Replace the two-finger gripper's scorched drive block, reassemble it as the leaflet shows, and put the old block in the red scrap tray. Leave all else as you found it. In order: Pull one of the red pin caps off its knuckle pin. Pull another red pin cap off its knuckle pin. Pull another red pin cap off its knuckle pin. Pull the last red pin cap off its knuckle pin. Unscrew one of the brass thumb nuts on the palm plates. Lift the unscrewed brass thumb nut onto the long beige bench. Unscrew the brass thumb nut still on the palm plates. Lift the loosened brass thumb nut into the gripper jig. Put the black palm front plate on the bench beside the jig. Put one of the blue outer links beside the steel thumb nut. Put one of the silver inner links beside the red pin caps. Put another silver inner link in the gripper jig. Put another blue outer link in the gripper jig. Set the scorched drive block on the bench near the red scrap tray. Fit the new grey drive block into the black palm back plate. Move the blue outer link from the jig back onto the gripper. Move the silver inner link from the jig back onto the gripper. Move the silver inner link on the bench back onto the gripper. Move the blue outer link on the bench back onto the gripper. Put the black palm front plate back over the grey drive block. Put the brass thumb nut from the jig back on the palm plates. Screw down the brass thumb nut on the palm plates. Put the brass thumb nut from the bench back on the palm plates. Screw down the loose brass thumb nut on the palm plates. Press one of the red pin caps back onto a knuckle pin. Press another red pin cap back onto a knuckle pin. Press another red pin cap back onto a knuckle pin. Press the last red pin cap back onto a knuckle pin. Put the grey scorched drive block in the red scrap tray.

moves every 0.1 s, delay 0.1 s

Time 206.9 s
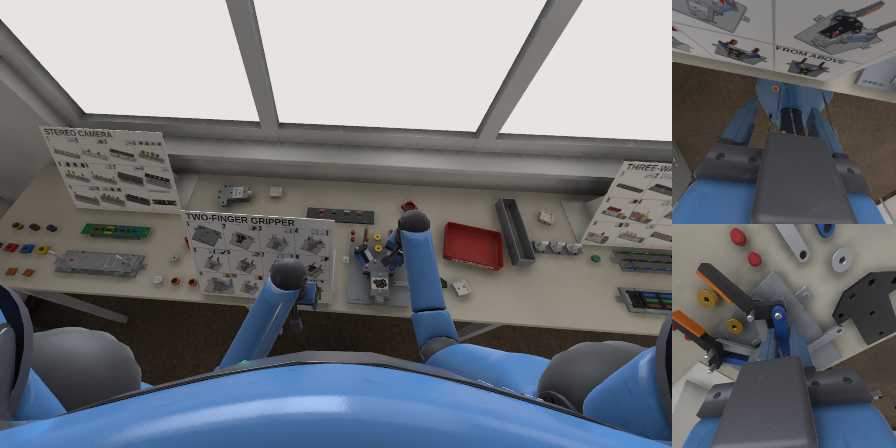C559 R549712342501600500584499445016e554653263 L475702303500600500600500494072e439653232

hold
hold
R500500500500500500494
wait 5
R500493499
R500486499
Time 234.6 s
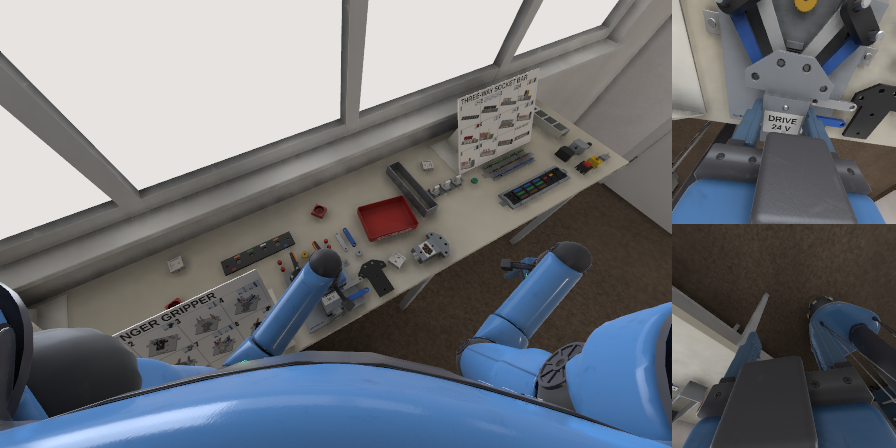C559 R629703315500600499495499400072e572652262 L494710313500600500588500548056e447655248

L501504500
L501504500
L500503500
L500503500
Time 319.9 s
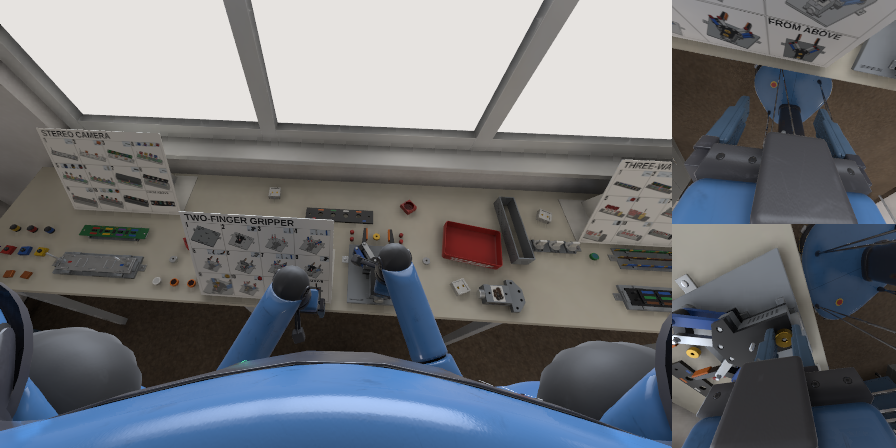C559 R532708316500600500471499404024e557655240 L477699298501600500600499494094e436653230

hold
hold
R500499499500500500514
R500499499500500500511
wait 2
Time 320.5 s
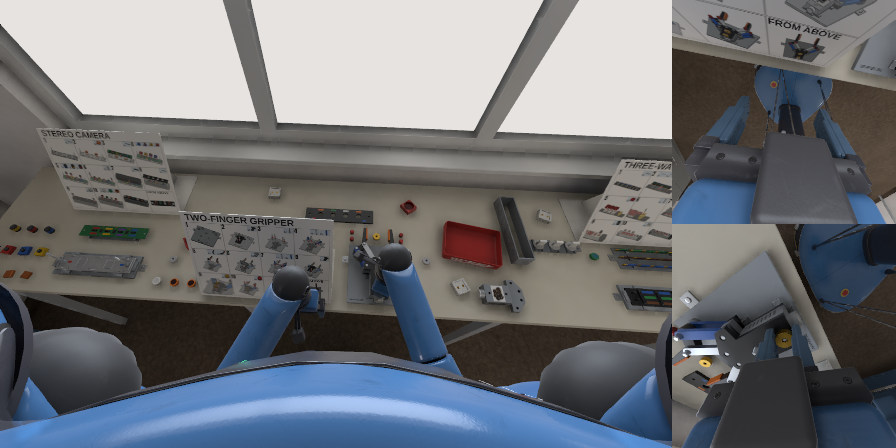C559 R532708316500600500462499408024e556655240 L477699298501600500600499494094e436653229

hold
hold
hold
hold
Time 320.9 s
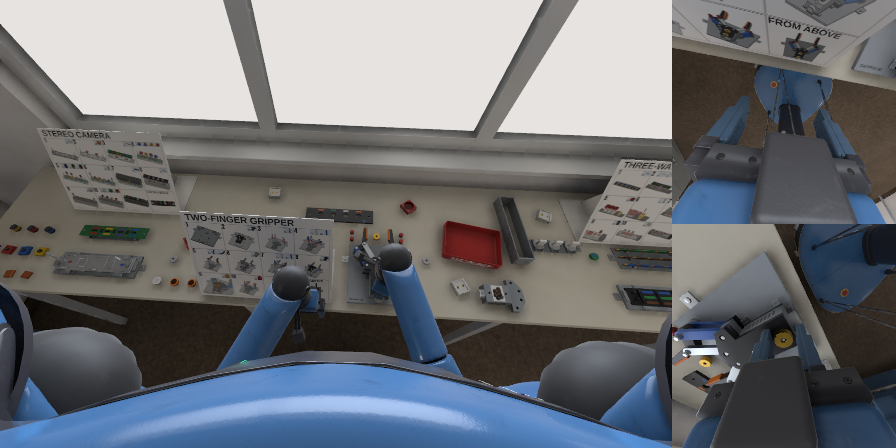C559 R532708316500600500462499408035e557655240 L477699298501600500600499494094e436653230

R500493502500496500500
R500486505500490500500
R500486513500479500500
R501489521500469500500
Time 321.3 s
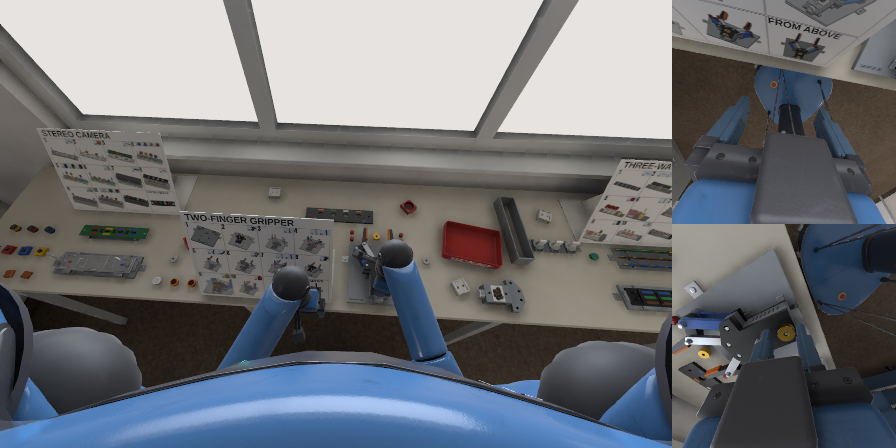C559 R532704318500600500473500404035e556655241 L477699298501600500600499494094e436653230

R503494525500462500500
R503498525500458500500
R502499524500457500500
R502499522500457499500
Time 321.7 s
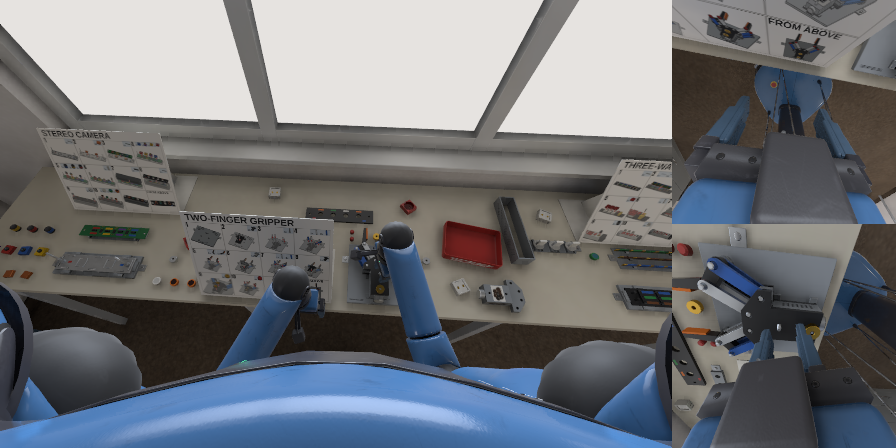C559 R534702328500600499531499405035e553655250 L477699298501600500600499494094e436653230

R501499521500456499500
R500499520500456500500
R499500520500457501500
R499500520500457500500
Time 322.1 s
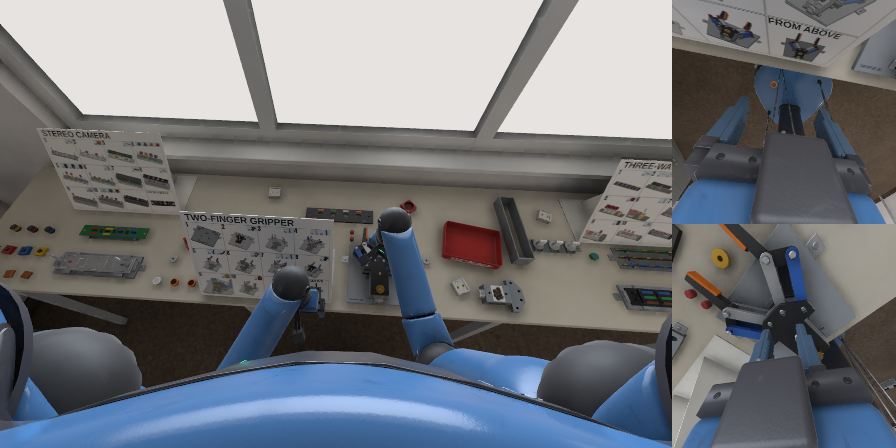C559 R534702338500600499584499445035e551654260 L477699298501600500600499494094e436653230

R501499520501456500500
R502499519500456500500
R501499519500457500500
R501499521500457500500
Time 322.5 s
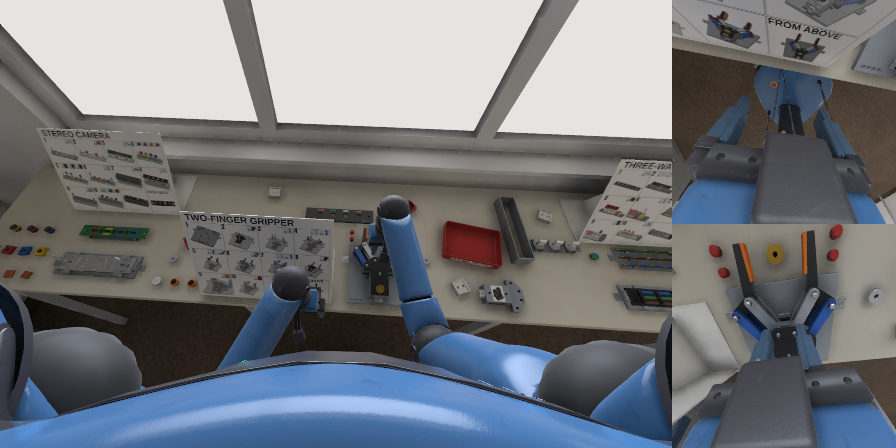C559 R535702347501600499600499509035e550652268 L477699298501600500600499494094e436653230

R502499521500457500500
R502499522501456500500
R502499522501456500500
R501500522500457500500
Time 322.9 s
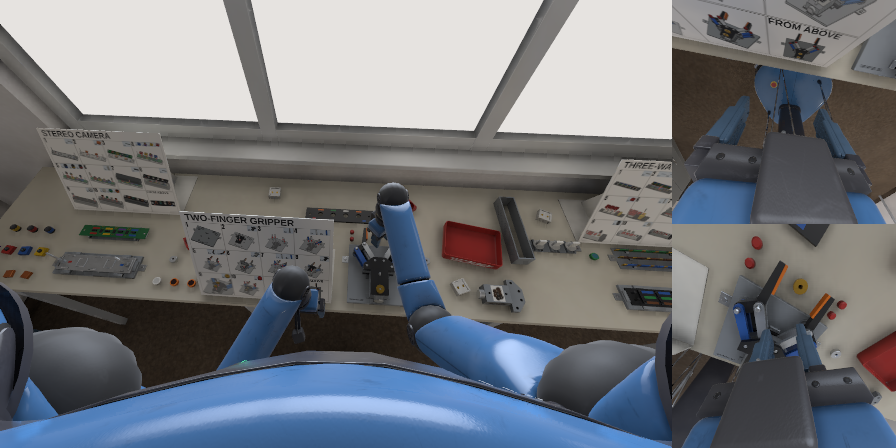C559 R535702357500600500572499569035e549649277 L477699298501600500600499494094e436653230

R500502524500458500500
R499505526500461500500
R500511521501469500500
R501517513501478500500
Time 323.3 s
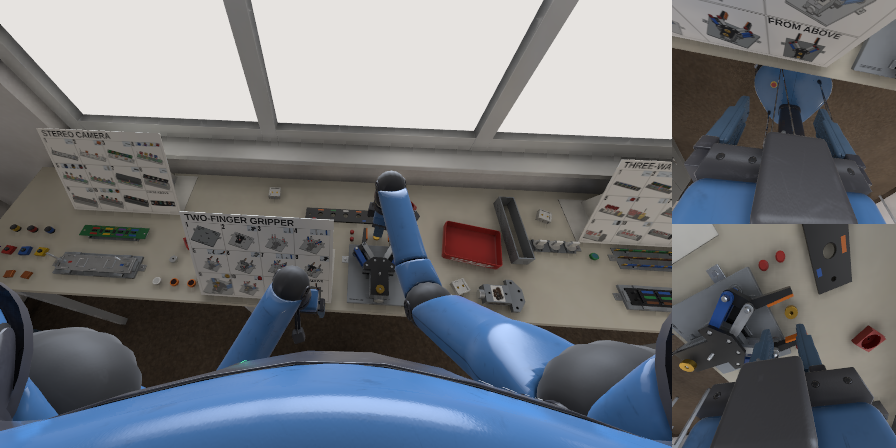C559 R535704368500600500520500598035e548644288 L477699298501600500600499494094e436653230

R501522506501489500500
R500524501
R501519500500500500500
R501512500
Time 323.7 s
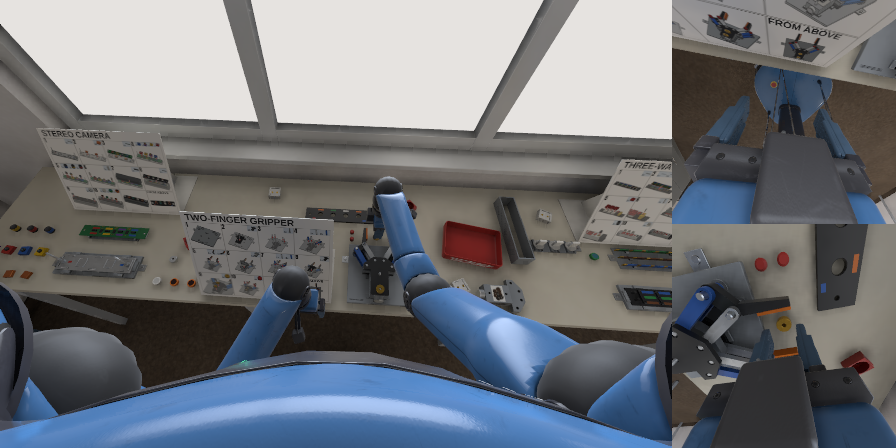C559 R535714370500600500505500600035e547642292 L477699298501600500600499494094e436653230

R500506500
hold
hold
hold
hold
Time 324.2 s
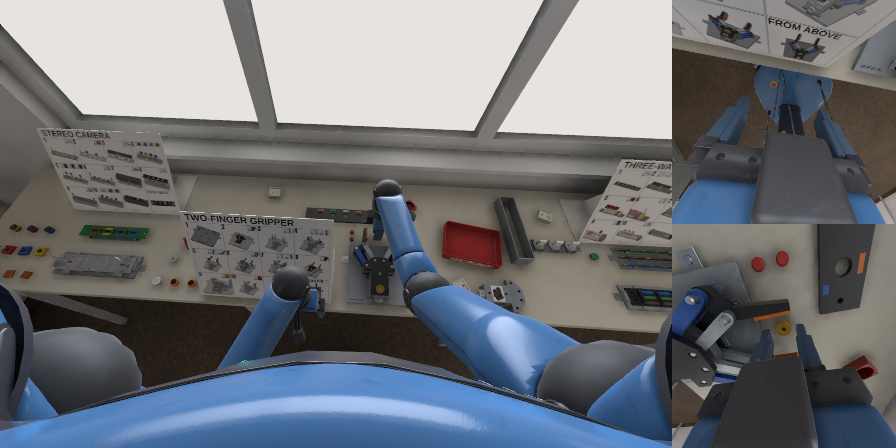C559 R535716370500600500505500600035e547642293 L477699298501600500600499494094e436653230

R501506500
R501511500
R501512500
R500511500
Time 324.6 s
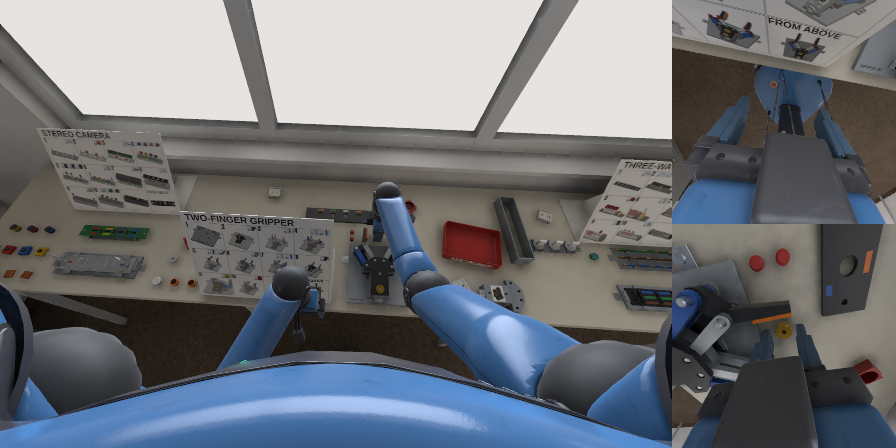C559 R536719370500600500505500600035e547641293 L477699298501600500600499494094e436653230

R500510500
R500507500
R500503500
hold
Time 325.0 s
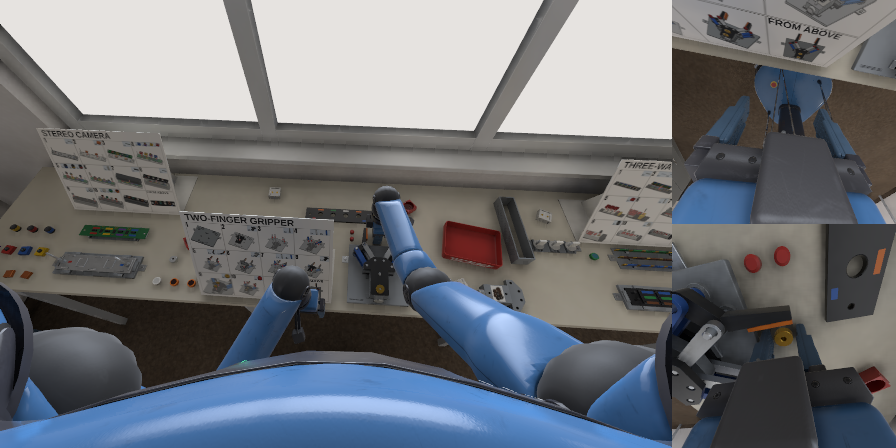C559 R536723370500600500505500600035e547640295 L477699298501600500600499494094e436653230

hold
R500500499501500500483
hold
hold
R500499500
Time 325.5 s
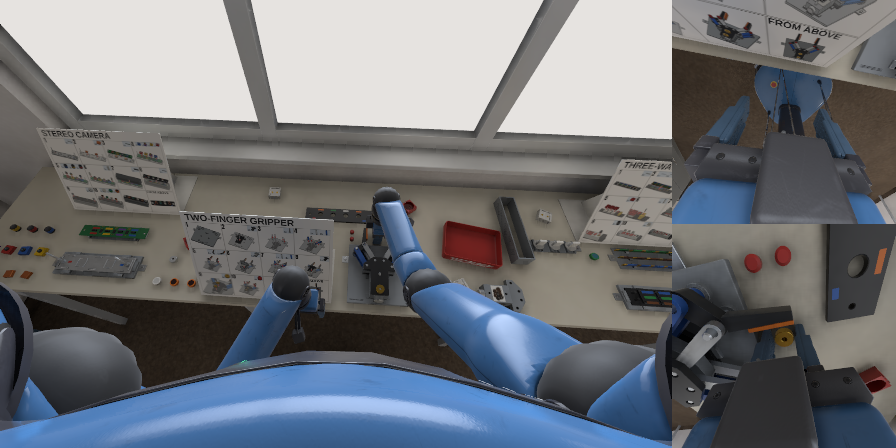C559 R536723370500600501505499600025e547641294 L477699298501600500600499494094e436653230

hold
R500499500500500500492
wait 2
R500492500
R500482500
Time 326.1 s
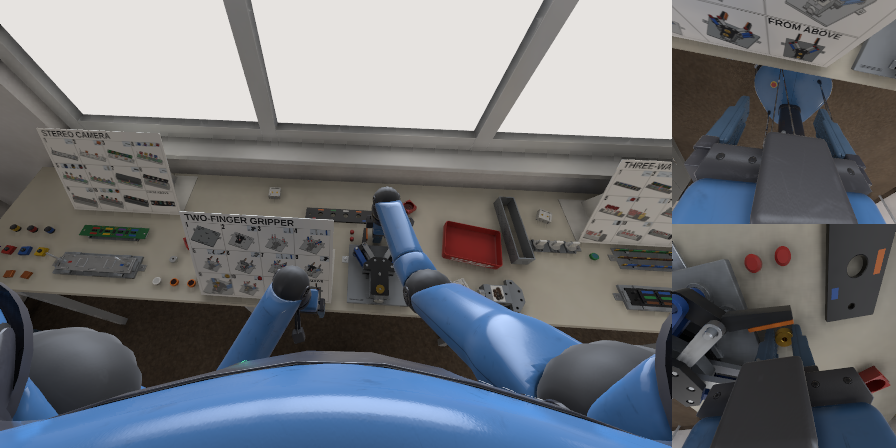C559 R536723370500600501505499600024e547641294 L477699298501600500600499494094e436653230

R499472500
R499466500
R499468499499499500500
R500474498
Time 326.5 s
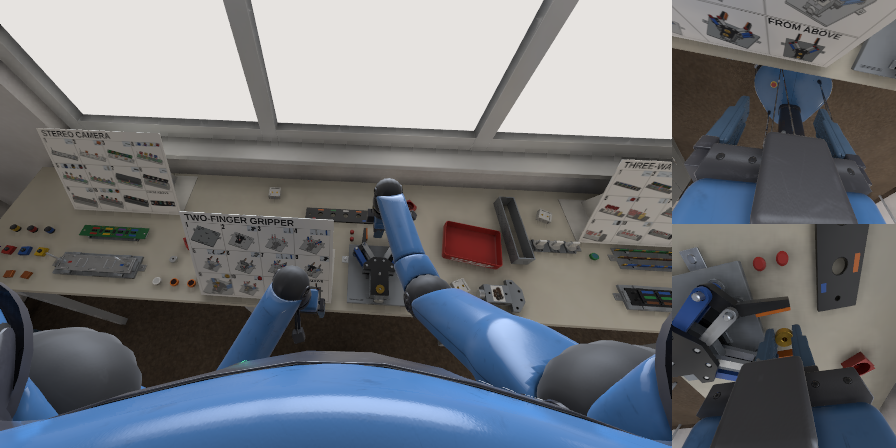C559 R535712370500600502505498600024e547643291 L477699298501600500600499494094e436653230

R500481492499498500500
R499487485500497500500
R499492476500495500500
R499495467500492500500
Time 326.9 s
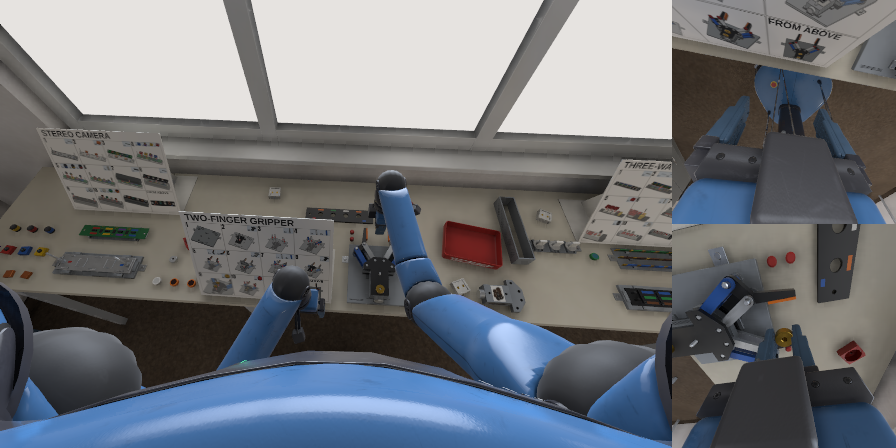C559 R535703367500600501502499600024e548645287 L477699298501600500600499494094e436652229

R498498458500489500500
R497500452499487500500
R497500451499487500500
R498500455499488500500
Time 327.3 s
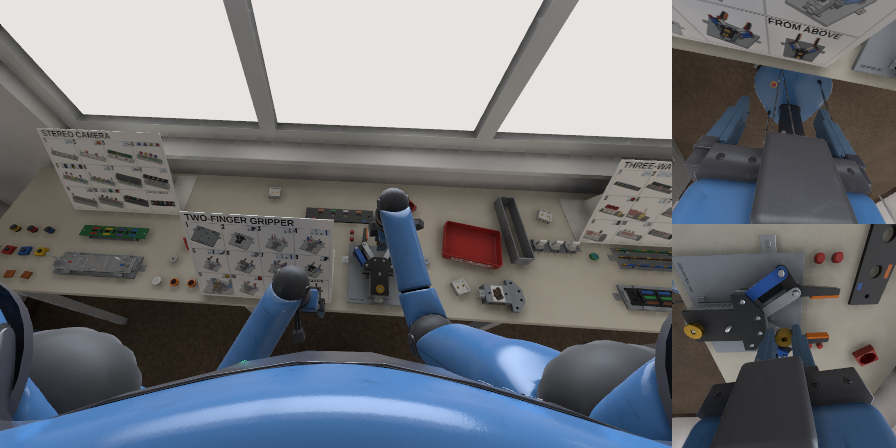C559 R535701349500600501486499599024e550651271 L477699298501600500600499494094e436653230

R499501463499491500500
R500503472500494500500
R500505483500496500500
R500505491
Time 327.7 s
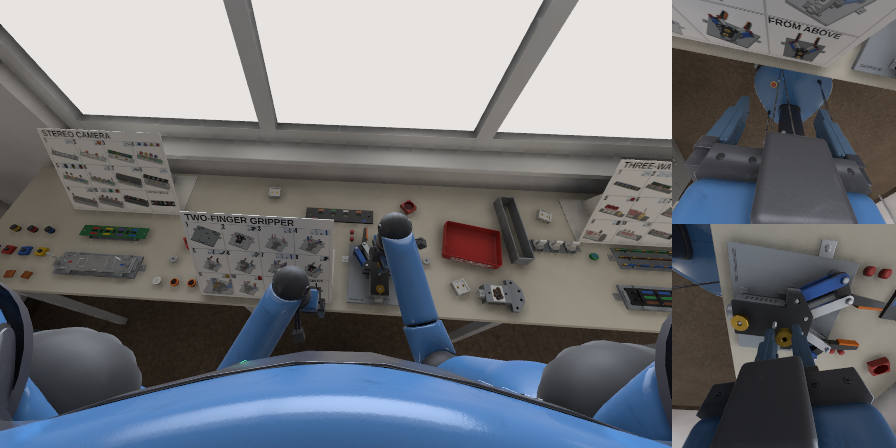C559 R534702333500600501472499596024e552654255 L477699298501600500600499494094e436653230

R500503496
hold
hold
hold
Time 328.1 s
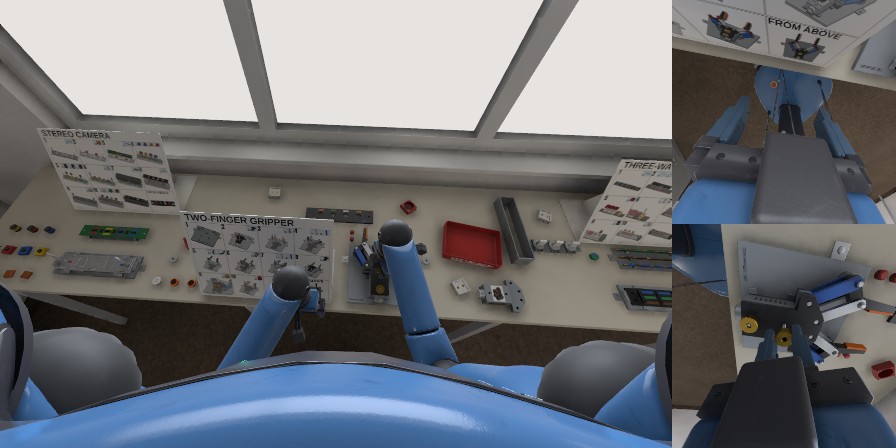C559 R534703330500600501471499596024e553655252 L477699298501600500600499494094e436653230

hold
R500501499
R499503499
R499504499
R500503499
R500503500
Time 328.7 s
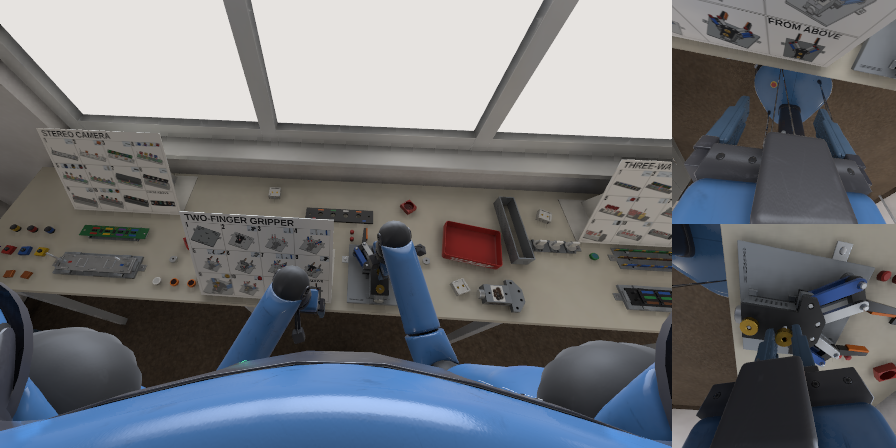C559 R534705330500600501471499596024e553655252 L477699298501600500600499494094e436653230

R500504500
R499504500500499500500
R500505499
R500504499
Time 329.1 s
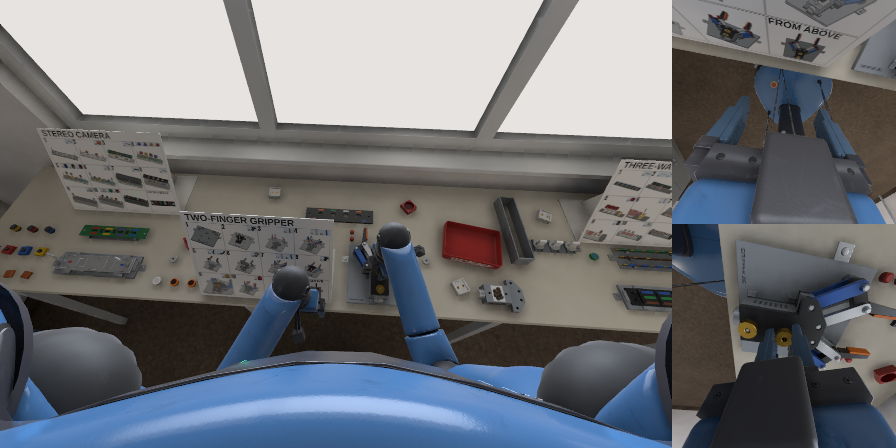C559 R534706330500600501470499595024e553655252 L477699298501600500600499494094e436653230

hold
hold
R499499499500523500500
R498499499500546501500
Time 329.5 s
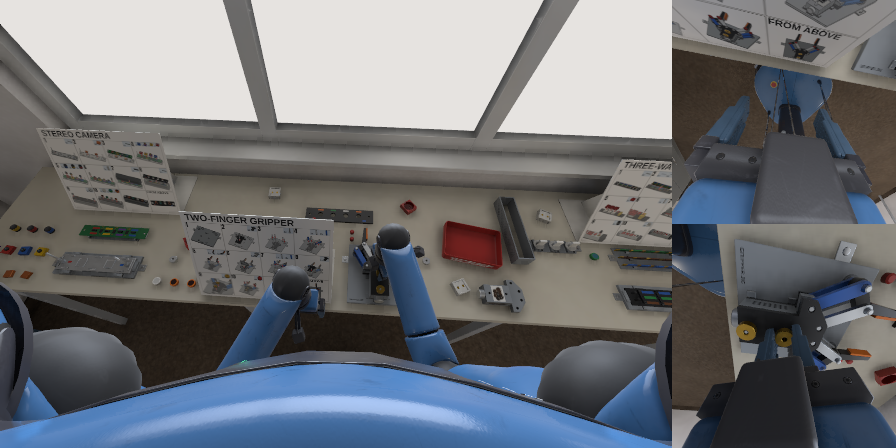C559 R534707330500600501475499597024e553655252 L477699298501600500600499494094e436653229

R498499499500553501500
R499499499500553500500
R499499499500554500500
R499499499500554501500
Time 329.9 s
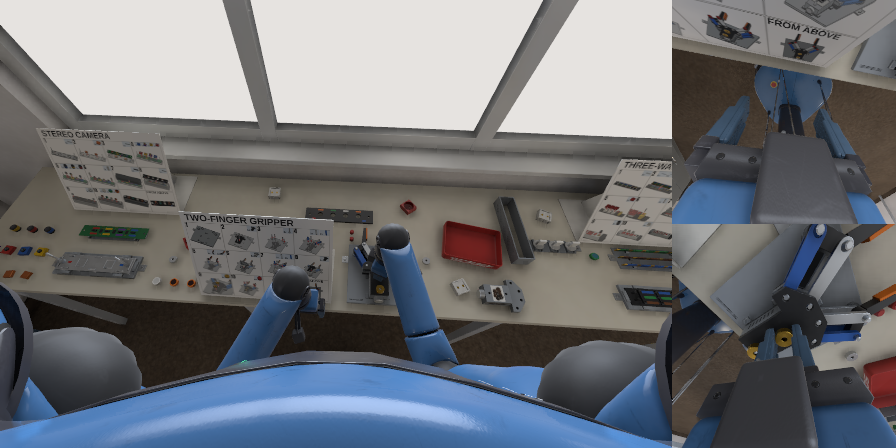C559 R534707329501600501551499586024e553655252 L477699298501600500600499494094e436653229

R499498499500554501500
R499498499500554500500
R499498499500554500500
R499499500500554500500
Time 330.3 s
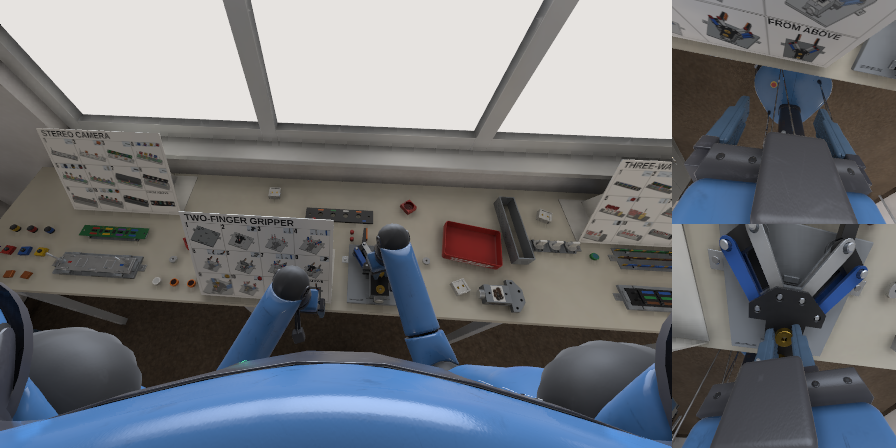C559 R534707329501600500598499521024e553655251 L477699298501600500600499494094e436653229

R499499500500554500500
R499499500500554500500
R499499499500553500500
R500499499500554500500
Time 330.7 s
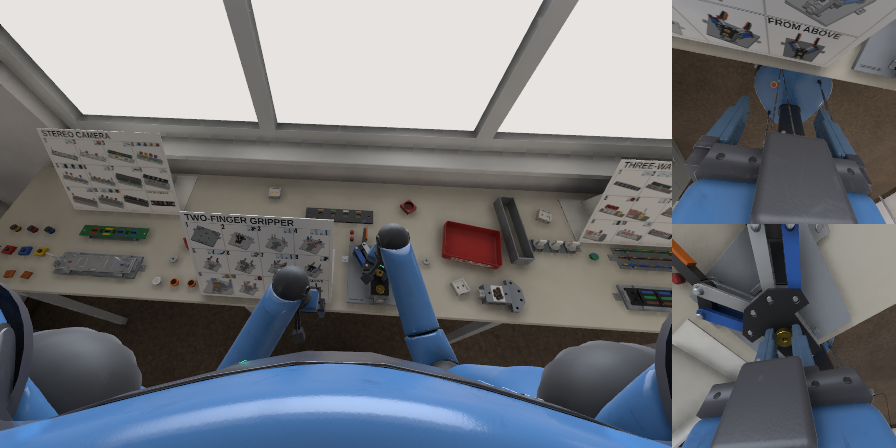C559 R533707329501600500582499442024e553655252 L477699298501600500600499494094e436653230

R499499499500553500500
R499499499500553500500
R499498499500553500500
R500498499500554500500
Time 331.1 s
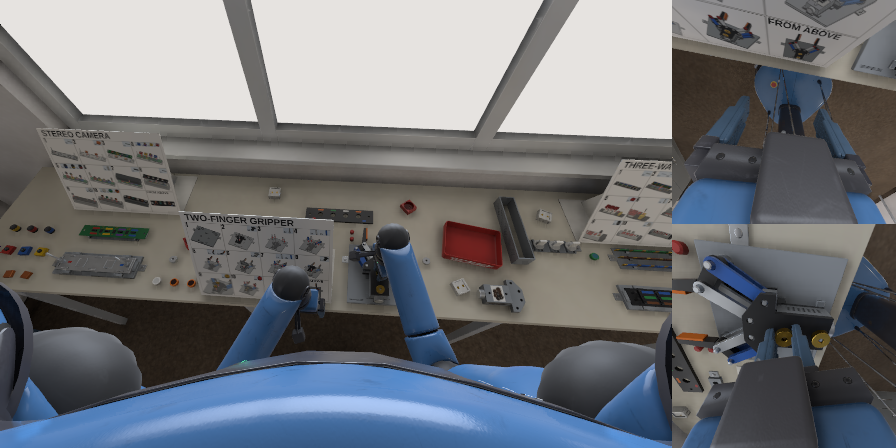C559 R533707329500600499514499401024e553655252 L477699298501600500600499494094e436653229

R500498499500553500500
R500498499500553500515
R500498498500554500508
R500498498500550500500
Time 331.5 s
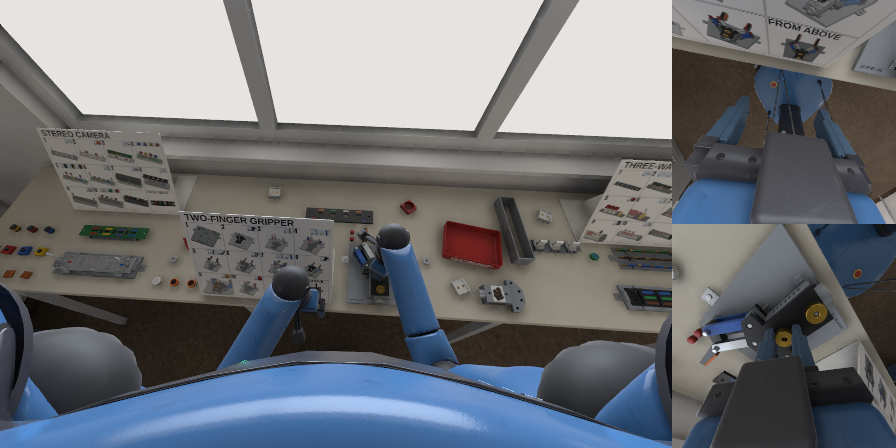C559 R533707329500600499437499423025e553655252 L477699298501600500600499494094e436653229

R500498499500530500500
R500500500500506500500
R500500501500477500500
R500500501500453500500
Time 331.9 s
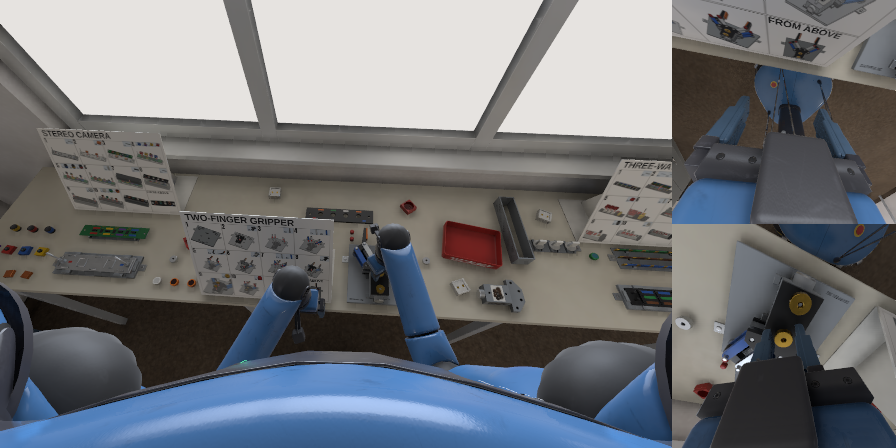C559 R533707329499600499417499445032e553655252 L477699298501600500600499494094e436653230

R500500500500444500500
R500500500500443500500
R499500500500442500500
R499500500500442500500
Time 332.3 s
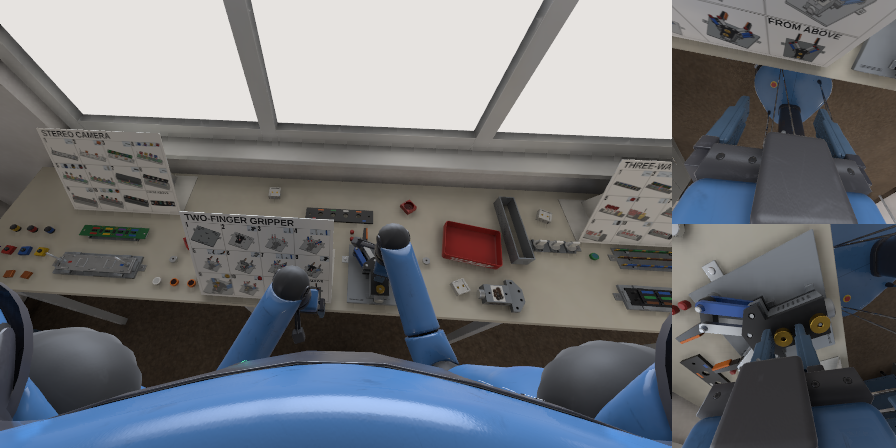C559 R533707329500600499486499401032e553655252 L477699298501600500600499494094e436653230

R500500500500442500500
R500499501500442500500
R500499501500443500500
R500500500500443500500
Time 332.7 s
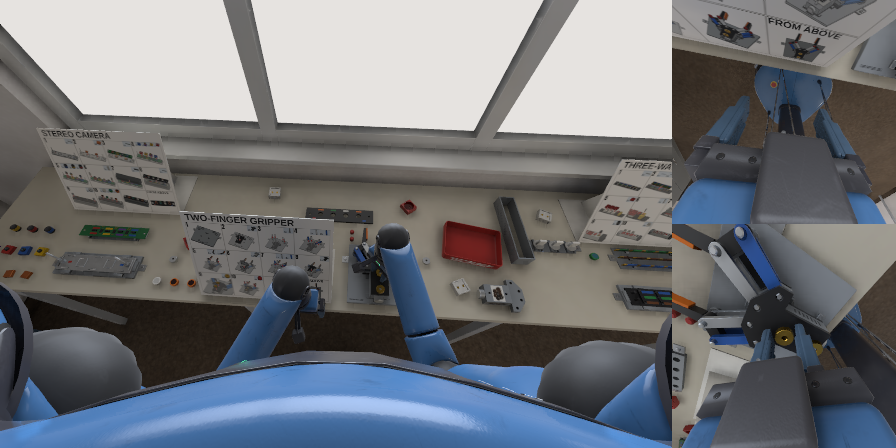C559 R533707329501600500568499427032e553655252 L477699298501600500600499494094e436653230

R500500499500443500500
R500500499500442500500
R500500500500442500500
R500500500500442500500
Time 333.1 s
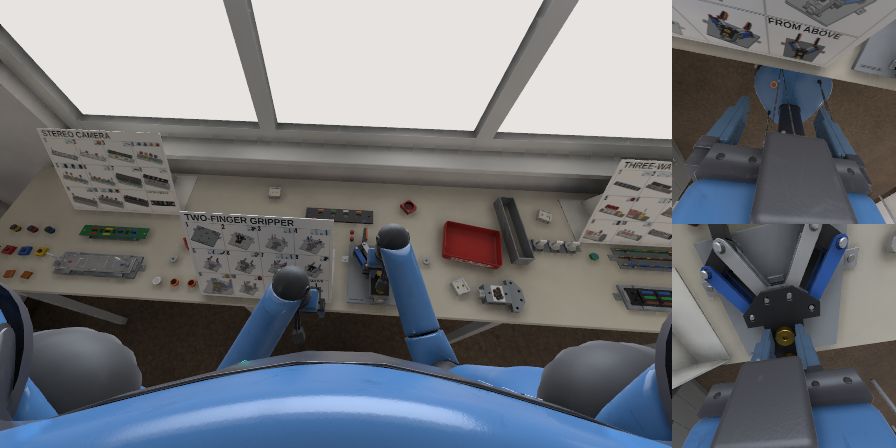C559 R534707329501600500600499507032e553655252 L477699298501600500600499494094e436653230

R500500500500443500500
R500500500500443500500
R500500500500442500500
R500499500500442500500
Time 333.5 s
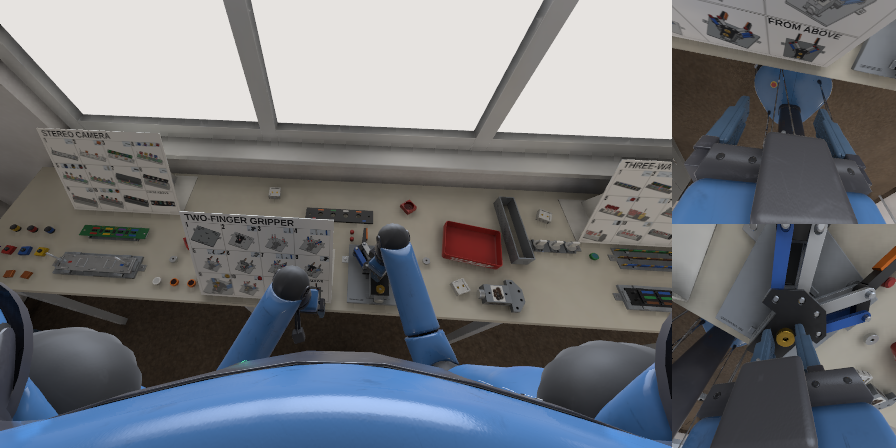C559 R534707329500600501558499581032e553655252 L477699298501600500600499494094e436653230

R501500500500443500500
R501500501500443500500
R500500500500442500500
R500499500500442500500
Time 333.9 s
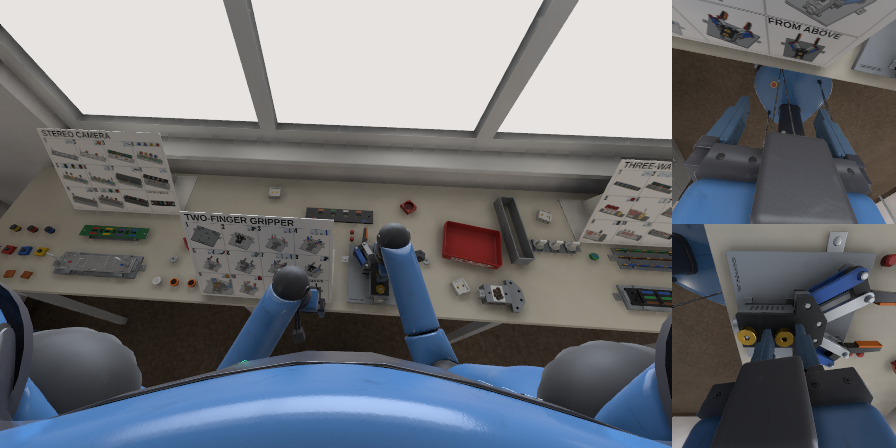C559 R534707330499600500474500597032e553655252 L477699298501600500600499494094e436653230

R500499500500443500500
R500499500501443500500
R500500499501442500500
R500500499500446500485
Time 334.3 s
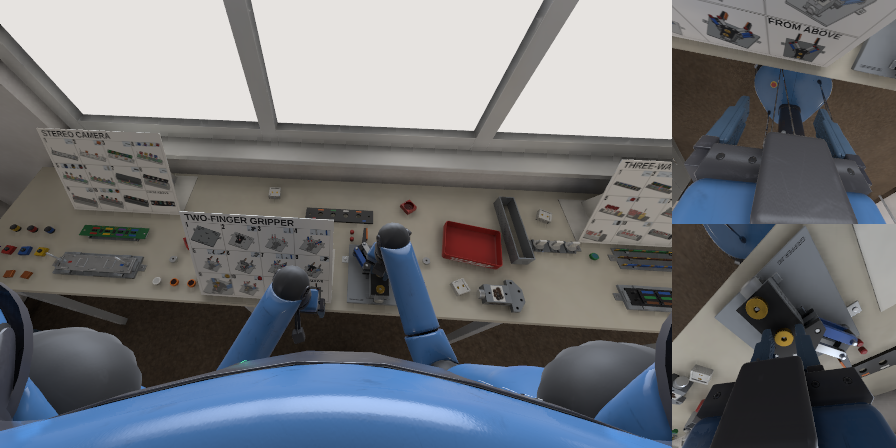C559 R533707330499600500409499541032e553655252 L477699298501600500600499494094e436653230

R500500500500467500500
R500500500500489500500
hold
hold
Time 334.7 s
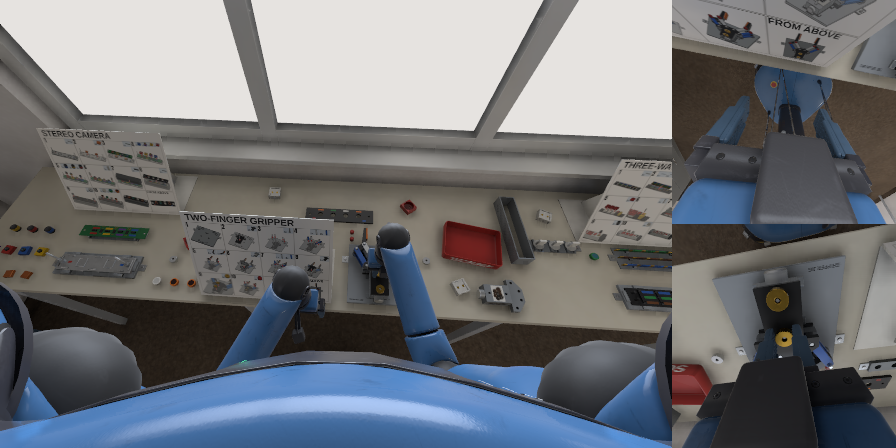C559 R533707330499600500400499501024e553655252 L477699298501600500600499494094e436653230

hold
R500500500500500500492
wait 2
R500500500500525500500
R500500500500550500500
R500500500500557500500
R500500500500557500500
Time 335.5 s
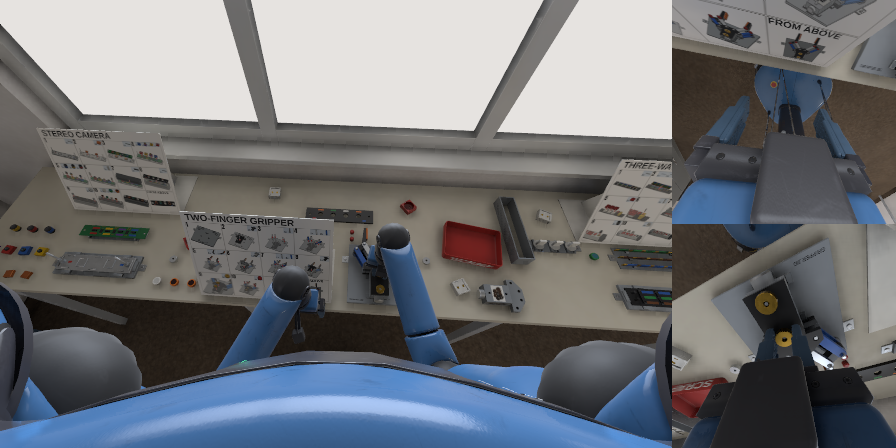C559 R533707330499600500407499538024e553655252 L477699298501600500600499494094e436653230

R500500500500557500500
R500500500500558500500
R500500500500558500500
R500500500500557500500
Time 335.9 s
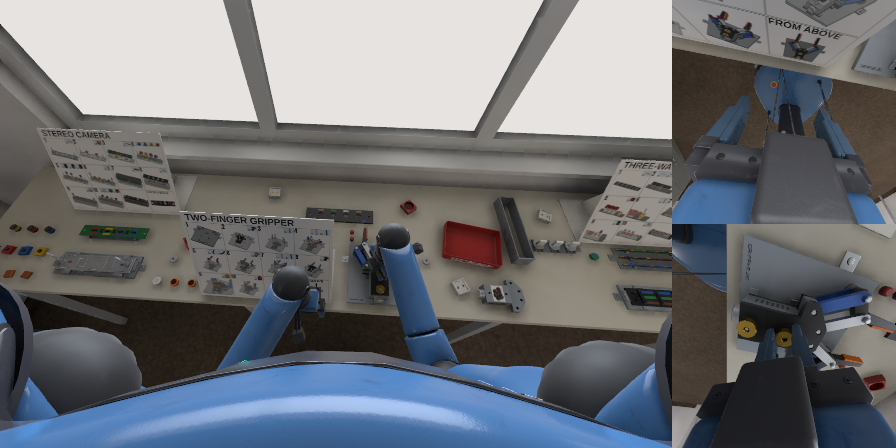C559 R534707330500600501471499596024e553655252 L477699298501600500600499494094e436653230

R500500500500557500500
R500500500500558500500
R500500500500558500500
R500500500500558500500
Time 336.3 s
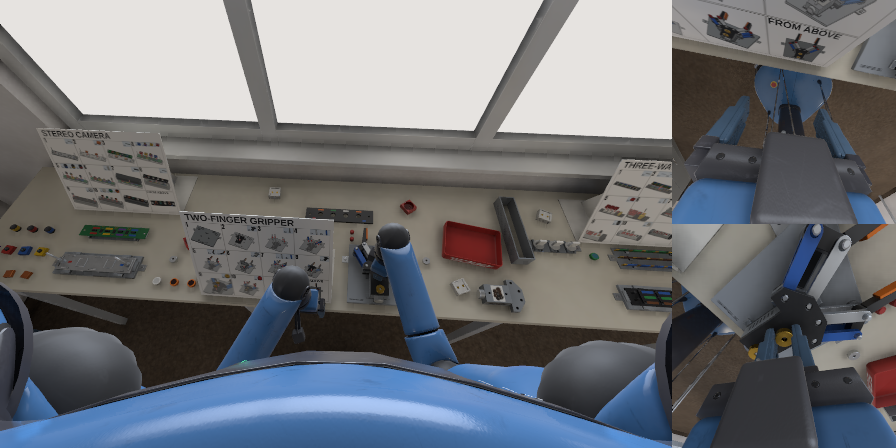C559 R534707329500600501555499583024e553655252 L477699298501600500600499494094e436653230

R500500500500557500500
R499500499500557500500
R499500499500558500500
R499500499500558500500
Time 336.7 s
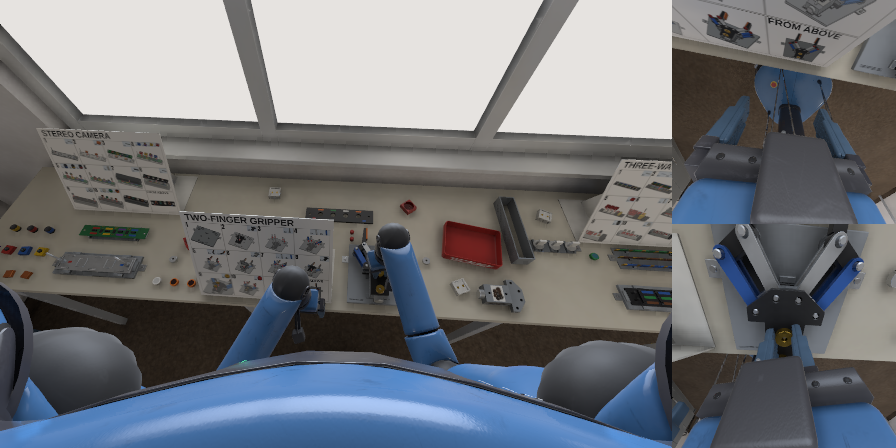C559 R534707329501600500599499510024e553655252 L477699298501600500600499494094e436653230

R499499499500557500500
R499499500500557500500
R499499500500558500500
R499499500500558500500
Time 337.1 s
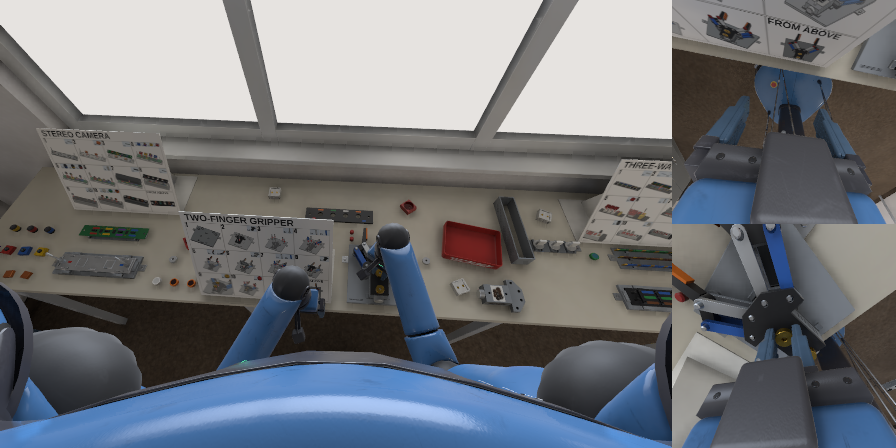C559 R533707329501600500571499429024e553655252 L477699298501600500600499494094e436653230

R499500500500558500500
R499500500500557500500
R499500500500557500500
R499500500500558500514
